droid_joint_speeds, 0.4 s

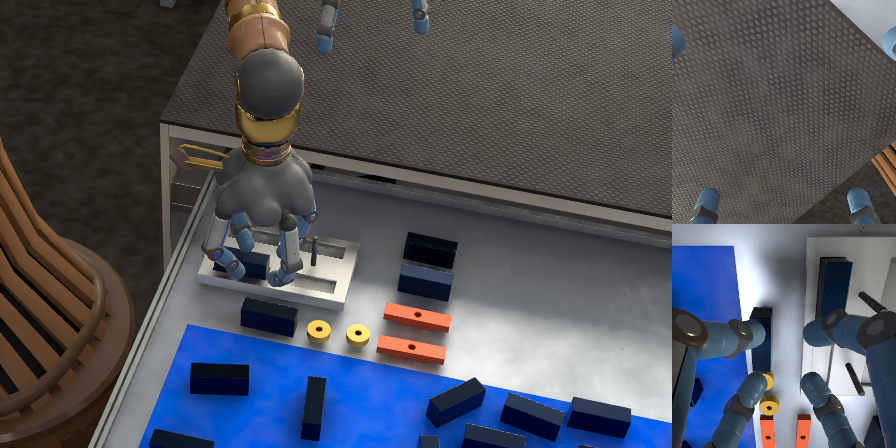R joints -44 88 103 101 95 77 69, 689 -279 100, 1 0 -100, 60 80 0, 51, tips 0 -35 179, 36 0 179, 0 36 179, -36 0 179. L joints 33 113 -104 102 -70 73 -26, 671 94 276, 0 0 -100, 0 -100 0, 195, tips 0 110 179, 110 0 179, 0 -110 179, -110 0 179. Torso joints 429. Camera 1051 -1281 1147, -19 71 -68, 94 33 8

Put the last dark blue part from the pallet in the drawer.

[-0.27, 0.02, 0.07, 0.27, 0.06, -0.04, -0.01, 0.74, 0.000, 0.000, 0.000, 0.000, 0.000, 0.000, 0.000, 0.000, 0.000, 0.000, 0.000, 0.000, 0.00, 0.00, 0.00, -0.01, 0.00, 0.00, 0.00, 0.00, 0.000, 0.000, 0.000, 0.000, 0.000, 0.000, 0.000, 0.000, 0.000, 0.000, 0.000, 0.000, 0.000]
